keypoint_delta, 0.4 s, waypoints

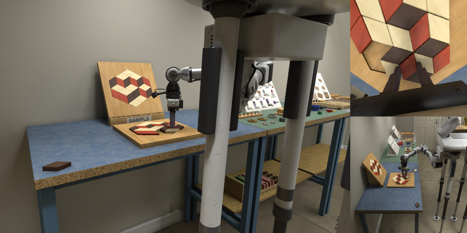R -7 260 1011, 0 100 0, -6 0 100, 37. Base. Camera 300, 1 21 98, 100 -2 0

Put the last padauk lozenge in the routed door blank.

R500500500501500485499500515 B500500500
